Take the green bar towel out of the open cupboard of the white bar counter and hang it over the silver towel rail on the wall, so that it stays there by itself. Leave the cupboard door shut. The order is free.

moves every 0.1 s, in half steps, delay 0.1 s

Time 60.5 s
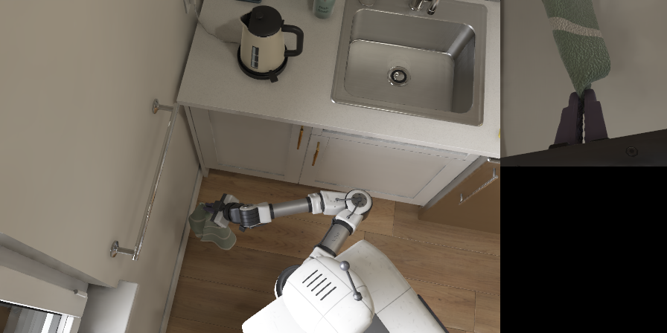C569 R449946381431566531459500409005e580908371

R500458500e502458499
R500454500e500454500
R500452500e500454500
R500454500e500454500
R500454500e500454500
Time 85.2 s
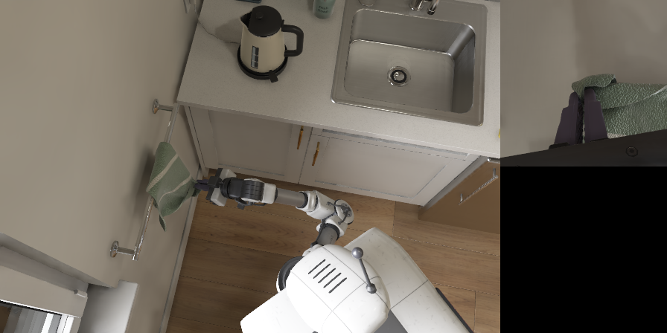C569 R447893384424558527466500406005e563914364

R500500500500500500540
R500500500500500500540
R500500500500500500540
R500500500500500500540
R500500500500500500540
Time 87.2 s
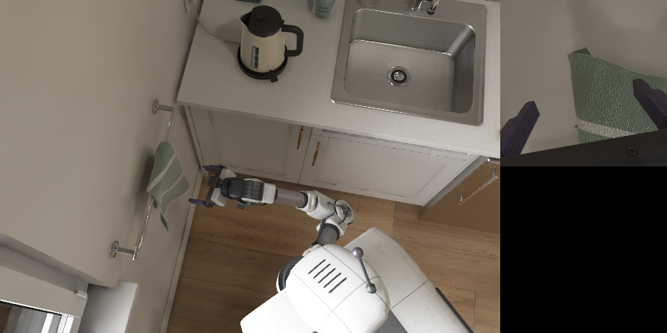C569 R447893384424558527466500406110e563914364

hold
hold
hold
hold
hold
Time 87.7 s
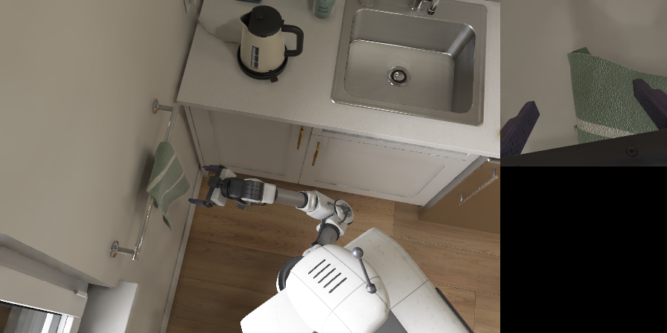C569 R447893384424558527466500406110e563914364

hold
hold
hold
R511500506498502496500
R528500513497502495500
R548502524498502492500e527494487
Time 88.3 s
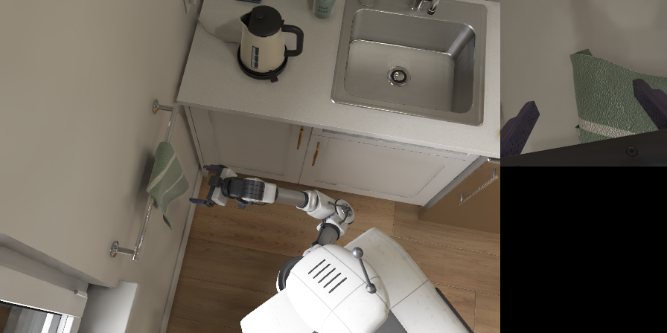C569 R448893385424559528466500406110e564914364

R563502533498504490500e536492482
R571502536494504487500e541484483
R572502537494504487500e542480485
R571504536494504487500e537482485
R566502534497504488500
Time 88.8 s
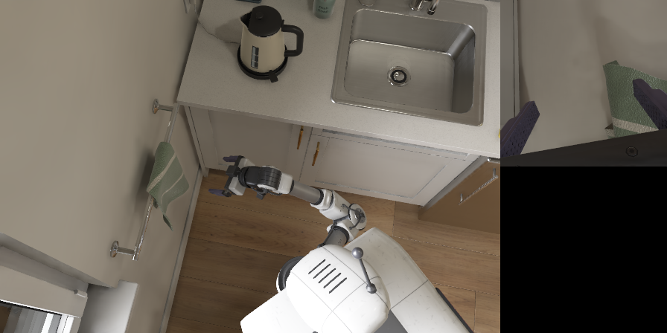C569 R465894393431568527463500407110e573911360

R548500524498504490500
R532502516e521480493
R515502509498502496500
hold
hold
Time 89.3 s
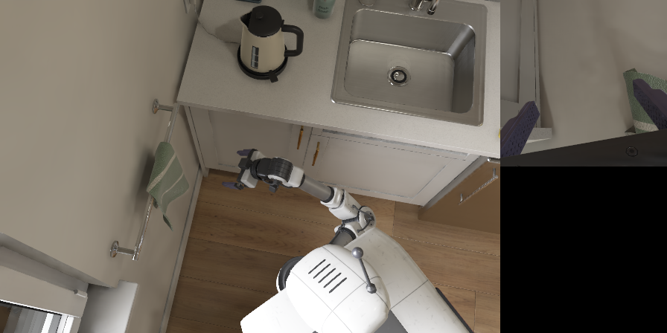C569 R475894398436572528461500408110e580906357

hold
hold
hold
hold
hold
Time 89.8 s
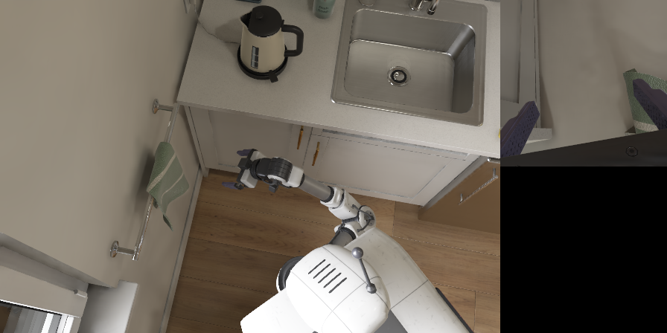C569 R475894398437572528461501408110e580906357

hold
hold
hold
hold
hold
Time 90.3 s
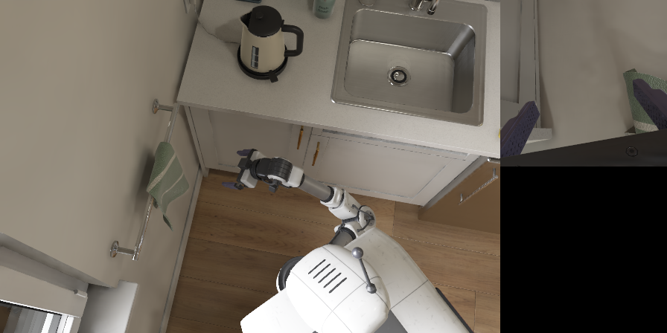C569 R475894398437572528461501408110e580906357

done
